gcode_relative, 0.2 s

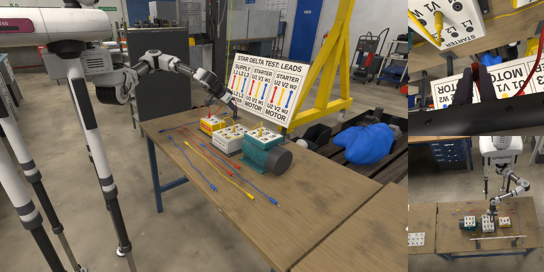R 791 -145 192, 66 -10 -75, 14 99 0, 11. Base. Camera 57 -961 610, 49 73 -47, 83 -56 -1

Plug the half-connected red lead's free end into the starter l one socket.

G91 G1 X9.4 Y-2.1 Z-21.8 A0.0 B0.0 C0.0 S0.4
